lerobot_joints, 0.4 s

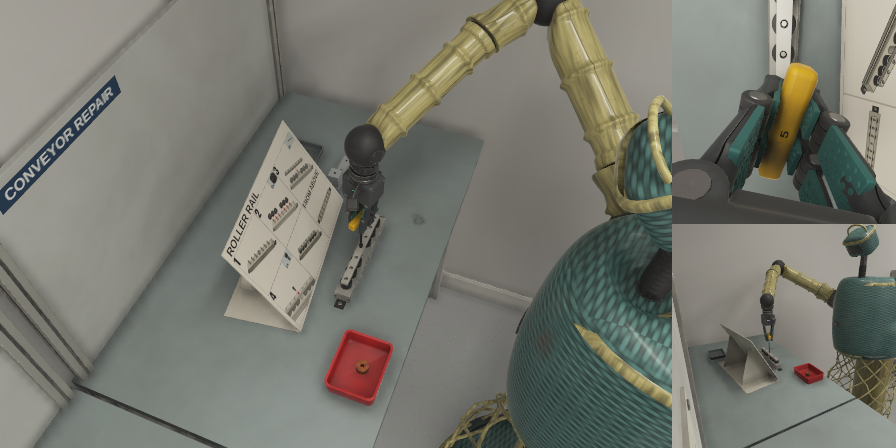R joints 124 35 54 119 110 63 -18, 627 -79 1024, 0 4 -100, 100 -3 0, 16. Torso joints 665. Base. Camera 141 669 2128, 37 -50 -78, -82 -58 -2
{"j1.pos": 124.5, "j2.pos": 34.6, "j3.pos": 53.9, "j4.pos": 118.7, "j5.pos": 110.2, "j6.pos": 62.8, "j7.pos": -17.6, "grip.pos": 14, "t1.pos": 665.2, "forward.pos": 0.0, "left.pos": 0.0, "turn_left.pos": 0.0}

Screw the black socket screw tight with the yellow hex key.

{"j1.pos": 129.4, "j2.pos": 30.8, "j3.pos": 47.8, "j4.pos": 119.3, "j5.pos": 112.1, "j6.pos": 58.0, "j7.pos": 28.4, "grip.pos": 0, "t1.pos": 664.8, "forward.pos": 0.0, "left.pos": 0.0, "turn_left.pos": 0.0}
